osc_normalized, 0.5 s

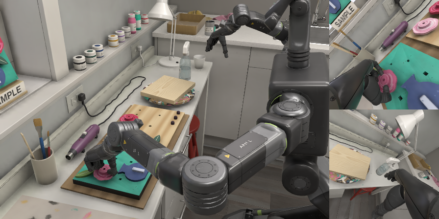R 390 -446 985, 0 1 -100, 88 -48 0, 96, tips 15 -12 123, 21 106 124, 4 106 125, -13 107 122, -28 104 102. L 582 338 810, -1 2 -100, -99 15 1, 18, tips 17 -24 107, 18 -68 108, 7 -45 63, -11 -43 56, -22 -42 51. Base. Camera 129 1005 1500, 30 -81 -50, -94 -34 1

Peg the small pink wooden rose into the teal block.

[0.000, 0.000, 0.000, 0.000, 0.000, 0.000, -1.00, 0.000, 0.000, 0.000, 0.000, 0.000, 0.000, 0.000, 0.000, 0.000, 0.000, 0.000, 0.000, 0.000, 0.000, 0.000, 0.004, 0.000, -0.015, 0.000, 0.000, 0.000, 0.95, 0.000, 0.000, 0.000, 0.000, 0.000, 0.000, 0.000, 0.000, 0.000, 0.000, 0.000, 0.000, 0.000, 0.000, 0.000, 0.000, 0.000, 0.000]
